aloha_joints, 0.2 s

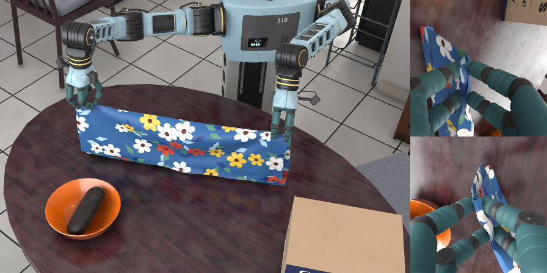R joints 121 67 -93 47 -99 109 19, 457 -619 959, 13 -4 -99, -75 65 -13, 0, tips 18 -9 130, 19 7 131, -19 22 129, -19 7 127. L joints 122 -13 -120 40 -58 66 33, 634 -91 948, 49 -16 -86, 83 -23 51, 0, tips 18 -4 128, 19 -20 129, -19 -22 129, -19 -7 126. Torso joints 488. Camera 1665 -465 1981, -71 11 -69, 14 99 2
[2.126, -0.231, -2.090, 0.695, -1.018, 1.151, 0.576, 0.00, 0.018, -0.004, 0.128, 0.019, -0.020, 0.129, -0.019, -0.022, 0.129, -0.019, -0.007, 0.126, 2.120, 1.169, -1.619, 0.824, -1.731, 1.909, 0.328, 0.00, 0.018, -0.009, 0.130, 0.019, 0.007, 0.131, -0.019, 0.022, 0.129, -0.019, 0.007, 0.127, 0.488]

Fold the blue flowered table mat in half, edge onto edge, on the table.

[2.124, -0.221, -2.087, 0.701, -1.014, 1.150, 0.573, 0.00, 0.018, -0.029, 0.108, 0.019, 0.020, 0.104, -0.019, 0.019, 0.105, -0.019, -0.038, 0.096, 2.122, 1.173, -1.619, 0.841, -1.733, 1.912, 0.338, 0.00, 0.019, 0.022, 0.109, 0.019, -0.036, 0.093, -0.019, -0.018, 0.106, -0.019, 0.039, 0.094, 0.488]
